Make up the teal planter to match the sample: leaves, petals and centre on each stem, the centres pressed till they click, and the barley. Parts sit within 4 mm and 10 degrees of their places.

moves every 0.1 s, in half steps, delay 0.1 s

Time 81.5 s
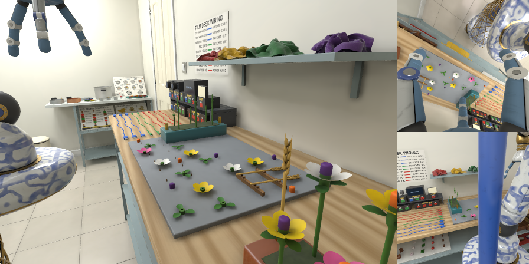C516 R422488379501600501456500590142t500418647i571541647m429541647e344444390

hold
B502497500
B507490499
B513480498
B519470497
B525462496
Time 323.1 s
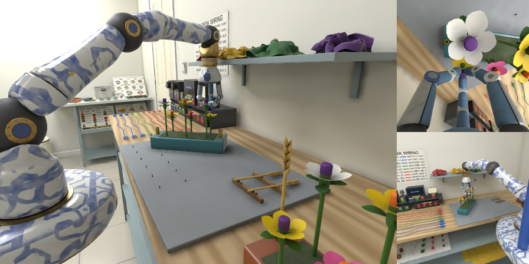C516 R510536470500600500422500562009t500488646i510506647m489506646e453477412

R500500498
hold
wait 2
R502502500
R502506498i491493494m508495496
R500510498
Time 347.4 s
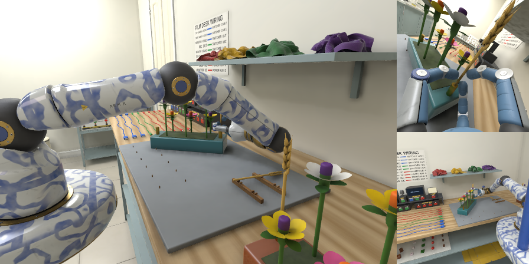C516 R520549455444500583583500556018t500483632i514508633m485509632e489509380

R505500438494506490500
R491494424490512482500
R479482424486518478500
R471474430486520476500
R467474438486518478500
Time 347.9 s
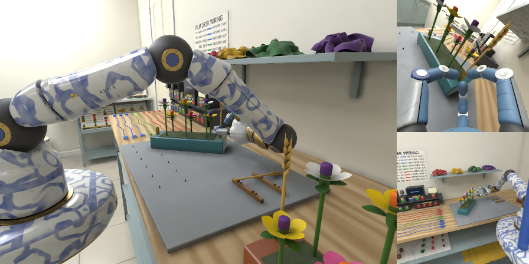C516 R519547438456513589589493545018t500483632i515508633m485509632e482486370

R469478446488514482500
R473484458492510486500
R480488468494506492500
R484492480496502496500
R490494488498500498500
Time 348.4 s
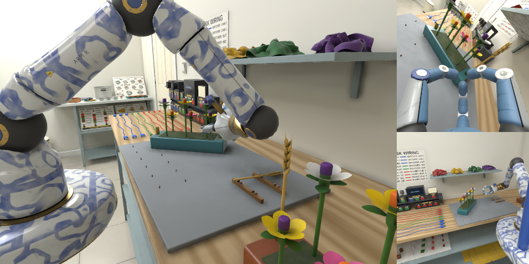C516 R513543426469525592592484535018t500483632i515508633m485509632e473471366

R496498494
hold
R500500498500500500500
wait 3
Rt500499502i501501501m499500502
Rt500488510i511506509m489506510
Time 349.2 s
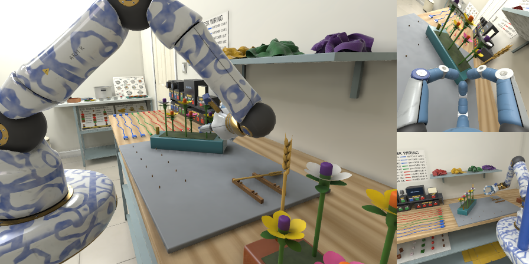C516 R512542425470526592592483535018t500483633i515508633m485509632e472470366

Rt500466517i530518517m470517517
Rt500449514i545526514m455526514
Rt500450504i543525505m457525505
Rt500468498i530517498m471517498
Rt500484496i515509496m485509496
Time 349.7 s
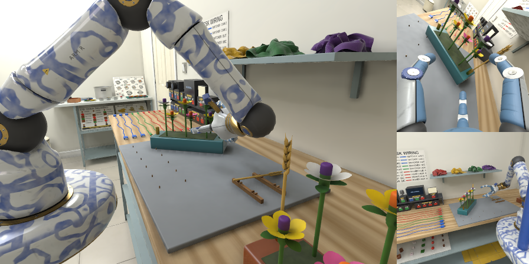C516 R512542425470526592592483535134t500424648i565537649m436537649e472470366

Rt500494498
hold
hold
R496500500500502498500t500503500i499499500m501499500e494496508
R490502498498502496500t500507500i495497500m504497500
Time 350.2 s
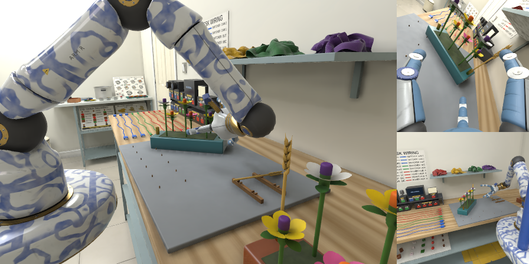C516 R512543425470526592592483535142t500419646i570541647m430541647e472470366

R484502498496504496500t500506500m504497500
R482504494494506494500t500504500i496498500m504498500
R476508496492506492500t500503500i496498500m504498500
R468512500490506492500i496498500m504498500
R464516504488508490500t500503500i496498500m504498500
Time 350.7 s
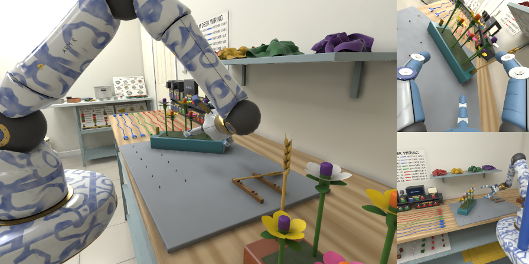C516 R506545424477533592593479531130t500427647i563536647m437536647e466464367

R462520506486508488500t500503500i496498500m504498500
R460522513486508488500t500503500i496498500m504498500
R460524517486508488500t500503500i496498500m504498500
R462526520488508488500t500503500i496498500m504498500
R464526522488508490500t500503500i496497500m504498500
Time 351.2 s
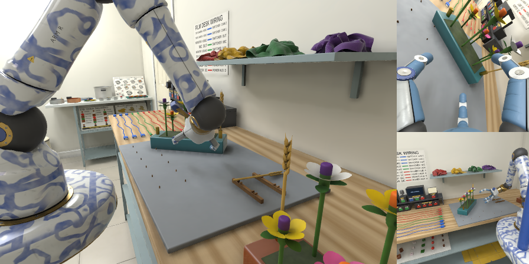C516 R496552428490545588592472525118t500432647i557533647m443533647e456457369

R468528522486508490500t500503500i496497500m504498500
R470528524488508490500t500503500i496497500m504498500
R472528528488508490500t500504500i496498500m504497500
R474530530488508490500t500504500i496498500m504497500
R476530530488510488500t500504500i496498500m504497500
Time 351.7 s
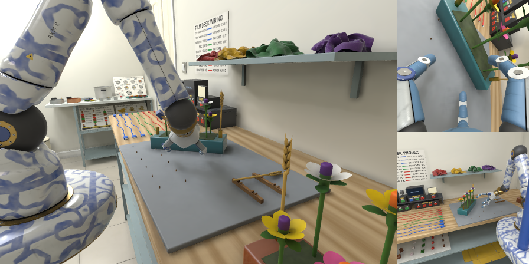C516 R488560435501555583591466521106t500437647i551530647m448530647e451454374

R480530530488510488500t500504500i496497500m504498500
R484530532488508490500t500504500i496497500m504498500
R490528532492506494500t500504500i496497500m504498500
R492522528t500504500i496498500m504498500
R496518520498500498500t500503500i496498500m504498500
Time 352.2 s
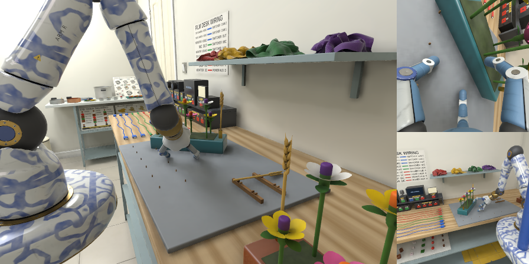C516 R484567443510561579590461519091t500446646i546526647m454527647e450455380

R502518516t500501500i496498500m504497500
R504518514t500500501i496498500m503496500
R506516514t500504501i496498500m503495500
Rt500504501i496498500m503495500
Rt500505501i496498500m503495500
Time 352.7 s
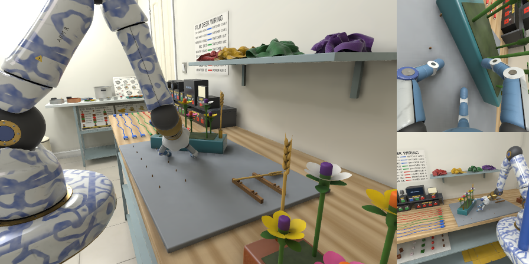C516 R484568445509562578591463520076t500455645i540523647m462525646e450455381

Rt500504502i496497500m503495501
Rt500503502i496497500m503496501
Rt500503502i496497500m503496501
Rt500503501i495498500m503496500
Rt500503501i495498500m504496500
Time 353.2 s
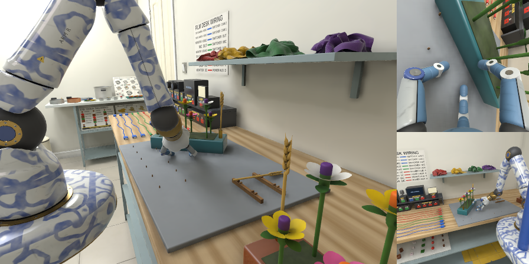C516 R484569446510562578590462519060t500464646i535520647m468520647e451456381

Rt500504501i495498500m504496500
R502496496t500503501i495497500m504496500
R500488490t500504501i495497500m504496500
R500484488t500505500i495497500m504497500
R500488490t500506500i495497500m504497500
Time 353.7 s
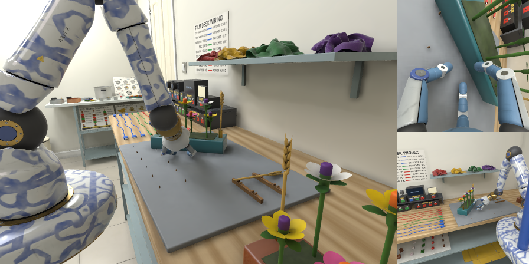C516 R484567444511561578590460519043t500472647i527516647m475515647e449455380

Rt500506500i495497500m504497500
Rt500505500i495497500m504497500
Rt500506500i495497500m504498500
Rt500506500i495497500m505498500
Rt500505500i495497500m505498500
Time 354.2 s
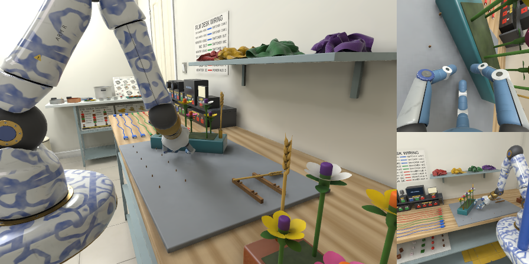C516 R484567444511561578590460519027t500481647i520511647m481511647e448454380

Rt500506500i495497500m505498500
Rt500505500i495497500m504497500
Rt500505500i495497500m504497500
Rt500506500i495497500m504497500
Rt500505500i495497500m505497500
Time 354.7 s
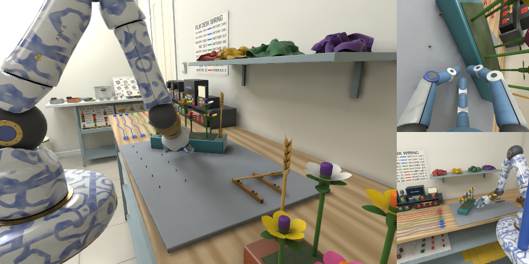C516 R484567444511561578590460519013t500488647i513508647m486508647e448454380

Rt500506500i495497500m505497500
Rt500506500i495497500m505497500
Ri495497500m505497500
Ri495497499m505497499
R502502504t500502499i497498499m502499499
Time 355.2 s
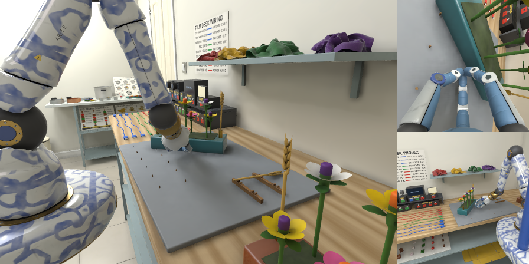C516 R484567444511561578590460519001t500494648i508505648m492505648e448454380

R504506510t500512493i485491490m514492491
R506508514t500522486i474485479m525486480
R508508518500502500500t500527480i468481470m532481471
R508506520t500526481i469481471m530482472
R506504520i470481472m530482473
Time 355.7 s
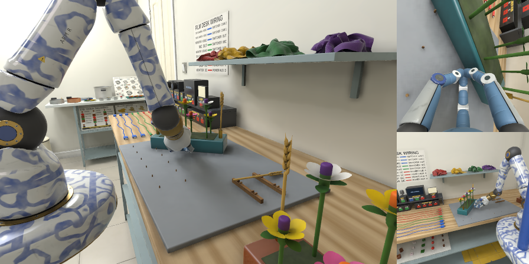C516 R486569448511561578590460518000t500496646i505505646m494504646e451456382

R508502520
R510500520
R512500518
R514500522500500500500
R516502526
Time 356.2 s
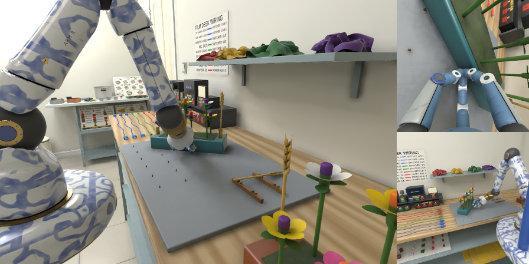C516 R488569452511561578590460518000t500495646i503501644m496500644e452458384

R516504528i473485475m528486476
R516504528
R518504530
R518504532
R516504530t500529480
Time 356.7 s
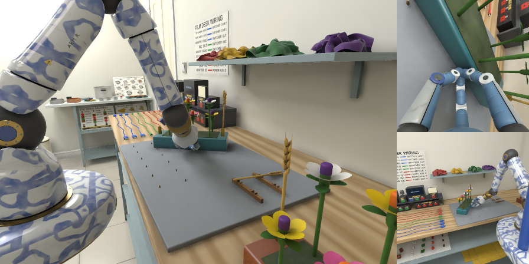C516 R492569457511561579590460518000t500492648i502500644m493498645e453459386

R512504526
R510504522m531489475
hold
hold
R502504514
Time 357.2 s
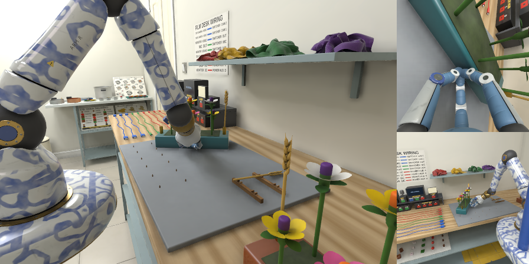C516 R493569459511561579590460518000t500492648i503500644m493498645e454460387

hold
hold
R502504504
R502504496
R502502486
R504502478t500530479
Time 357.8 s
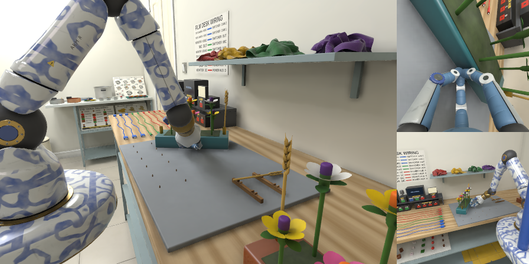C516 R494569458511561578590460518000t500492648i503501645m493498645e454460386

R510500476
R516498482
R518498498
R516500514
R510500518
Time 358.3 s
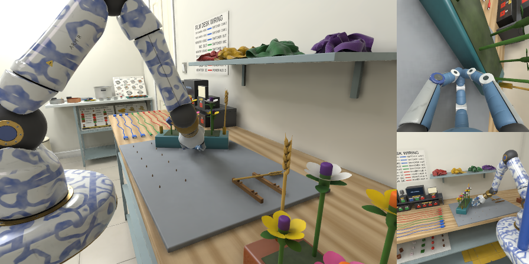C516 R497569455511562578590461518000t500492648i503501645m493498645e456460385

R504500516
R502500514500498500500
R504500514500496500500
R508500518500494500500
R510500528500492500500t500526481m530490476
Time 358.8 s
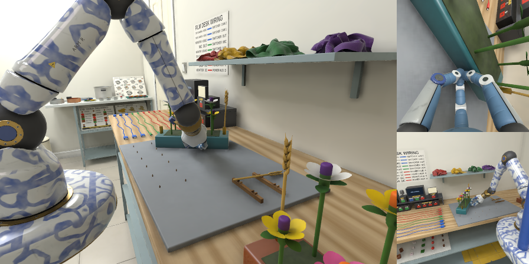C516 R498569459508562578590461521000t500499644i490503639m493492643e457462386

R512500536500492500500t500522484i487484483
R511500538500490500500t500512491i495484490m519503488
R508500536502488500500t500503498i505488500m511508496
R506498536502488500500t500485510i524499517m492518512
R506498536500488500500t500478514i530502519m490522514
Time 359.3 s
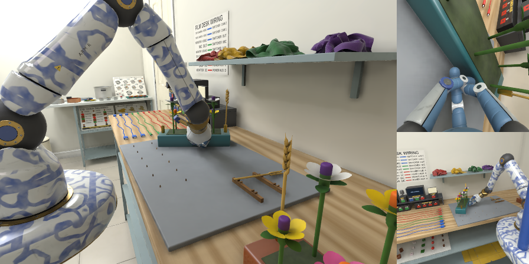C516 R501569467500562579587461530024t500517633i476501630m503481635e460466389

R505500538500488500500i529502518
R501504542500486500500
R501504542500486500500
R499504544500486500500
R499504542500488500500
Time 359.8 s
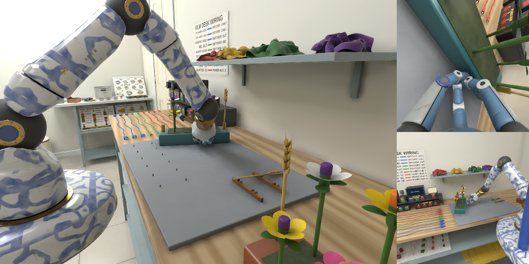C516 R503569473493562578583461539007t500506641i486505639m494488643e462470393

R497504544500488500500
R495504542500486500500
R495504544500486500500m505508501
R493506544500488500500
R491506538500490500500t500501500i504489499m515503494
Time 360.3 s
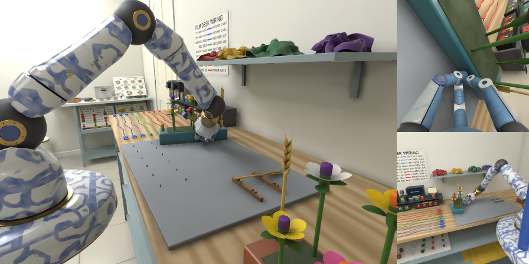C516 R503568481484562577578461548002t500503642i490509641m490494646e464475397

R490506534502492502500t500512493i490480488m530494481
R490506528t500513491i489479485m532494478
R492504518500496500500t500510493i494484490m525499485
Rt500495503i512494505m503511503
R498498506t500487507i522499511m495517508
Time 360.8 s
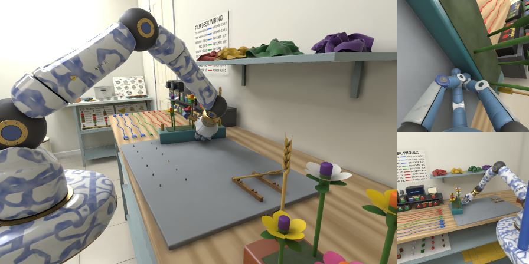C516 R502569484481562576576461551014t500510638i482503635m501485639e465478400

R502496494m496517507
R506496478
R514488460
R519478450t500493504
R517470450
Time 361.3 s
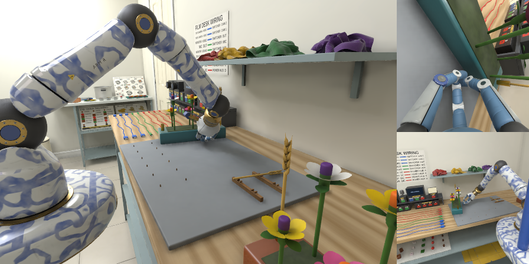C516 R505566477481562576576461551004t500501644i487506639m490489645e465475395

R515462456
R514458462
R512456470
R508464480t500497501i512494506m509511500
R506476488t500500499i509492504m513509498
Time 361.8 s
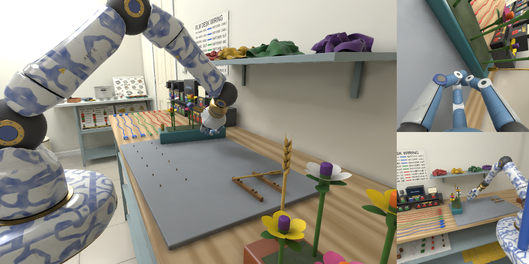C516 R508556467481562576576461551003t500501644i489506640m490490645e463468389

R504486494t500502498i506491501m515507495
Rt500505497i504490499m518506493
Rt500508495i500488496m522504490
Rt500512493i496485493m526501486
Rt500511493
Rt500509495i499486496m523503489
Rt500504498i505489500m517506494
Rt500500499i509492503m512509498
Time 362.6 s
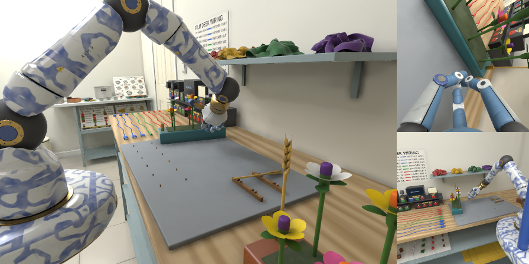C516 R508554467481562576576461551004t500502644i487506639m492489644e462468389

Rt500494503i516496507m505513502
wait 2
Ri515496507
Rt500493503i516499508m503511502
Rt500478508i528507512m490519507
Rt500449510i551520514m466532509
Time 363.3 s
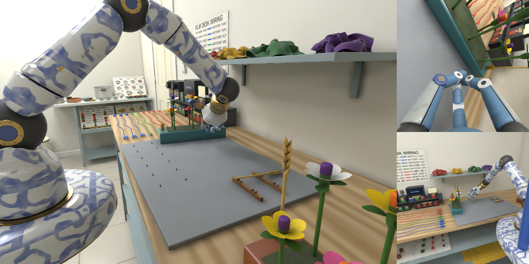C516 R508554467481562576576461551003t500496647i494507643m487493648e462468389

Rt500433504i561530508m449540502
Rt500442496i555526498m449535495
Rt500468494i536516494
Rt500483494i523510493
Rt500491497
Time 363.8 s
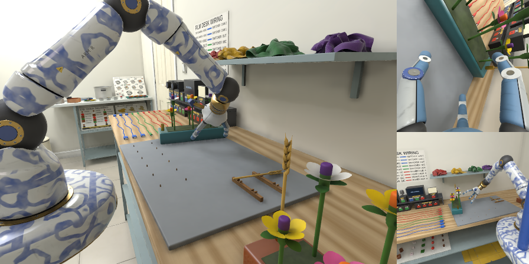C516 R508554467481562576576461551139t500423649i565538649m431539648e462468389

Rt500494498
Rm499501499
R500496498500502502500t500505500i498499500m502499499
R502486492496506506500t500510500i493495500m507496499
R506478486492510510500t500512500i490494500m510495500
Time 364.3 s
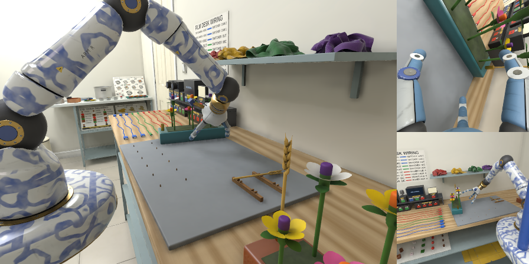C516 R509553466481563576578463550140t500422647i567539647m433539647e462467388

R510476474488516516500t500510500i491494500m510495500
R514480464484520522500t500508500i491495500m510494500
R517486460482522524500t500506500i490494500m510494500e490492502
R516492462482524524500t500505500i490495500m510494500e492494504
R514496466482524522500t500506500i490495500m510494500e494494502
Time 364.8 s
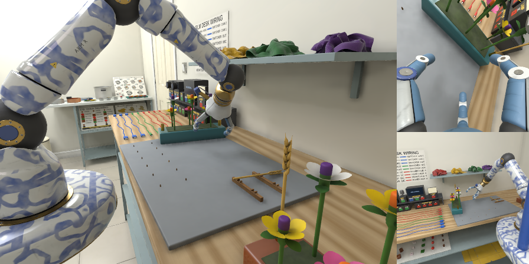C516 R512549456482569570592487537107t500435647i552530647m448530647e459464388

R514496466482524522500t500507500i490494500m510494500e496496502
R512496468482524522500t500508500i490494500m510494500
R512498470482526520500t500508500i490494498m510494497
R512500470482526520500t500509499i490494493m510494492
R510500472482526520500t500509499i490494489m510494488
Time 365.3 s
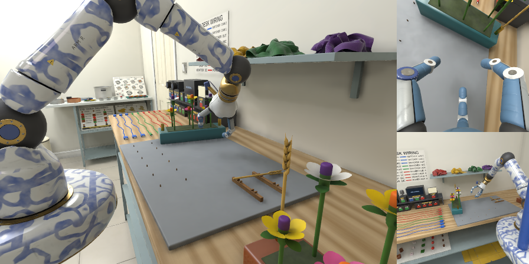C516 R516548447483577562598511514076t500447647i537521645m464521644e458463388

R512500474482526518500t500508500i489494488m511494489
R512500472482528518500t500511495i490494492m510494493
R510500474482528518500t500512490i490494496m510495497
R510500474482528516500t500511488i492495499m506497499
R510500474484528516500t500512491m505497500
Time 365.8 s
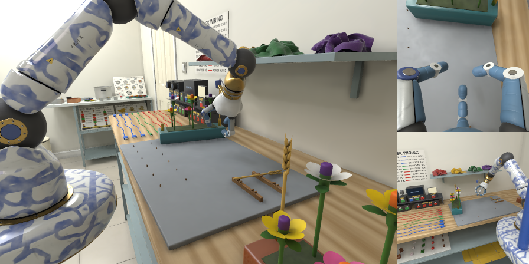C516 R519549440484583553595528485041t500464638i522512633m479513633e457463390

R510500476484528516500t500509495i496498500m504497500
R510502476482530516500t500508498
R508502476482530514500t500506499
R510500474482530514500t500505500m501500500
R510500474482530514500t500502500
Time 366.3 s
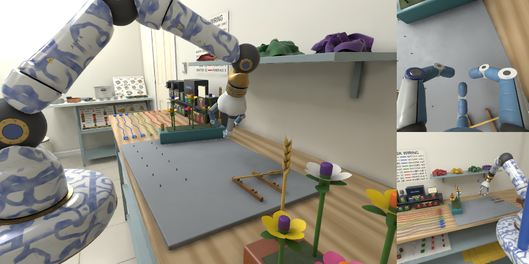C516 R521549432485589544581537454027t500477633i518510633m482510633e457464392

R510502478484530512500t500503498i496497497m505498497
R510502476484530512500t500502500i500499500m501500500
R508502476484532512500t500502499i497498498m503498498
R510504476482532510500t500501501i501501501m498501501
R510504476482532508500i501501501
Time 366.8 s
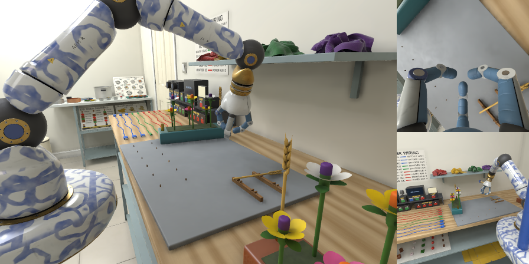C516 R524550425486593534559536427021t500479632i516509631m485509631e457466394

R510502476484532508500
R510502474484532508500
R508504474484532508500e500512516
R508504476484534508500
R510504476484534506500
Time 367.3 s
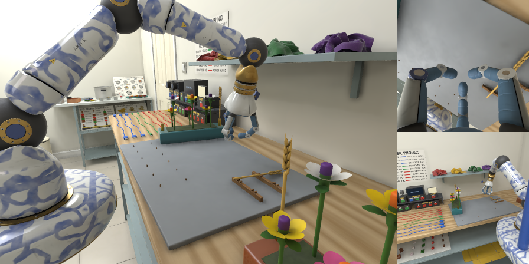C516 R527551418487596524529527408024t500480633i517510633m483510632e457468397

R510504474484532506500
R510504472484534504500
R512506472484534504500
R512508472484534504500
R512508470484534502500
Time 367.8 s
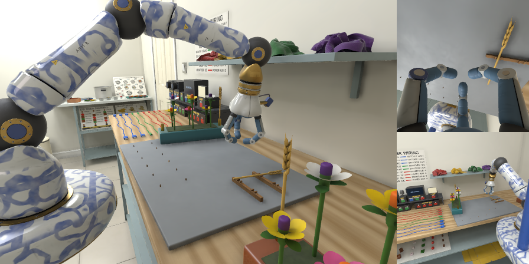C516 R530553410488598514497513401024t500480633i517510633m483510632e459471400

R510508470484534502500
R510508468484534502500
R512510468484534500500
R512514466484534498500
R512516464484532498500
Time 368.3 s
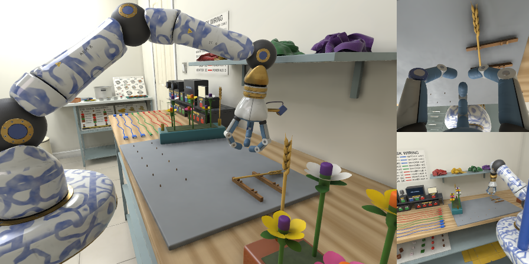C516 R533556400490599502461498408024t500480633i517510633m483510632e461475402

R512520466486530500500
R510524470488526498500
R504528478490520498500
R500530488494512498500
R500526494
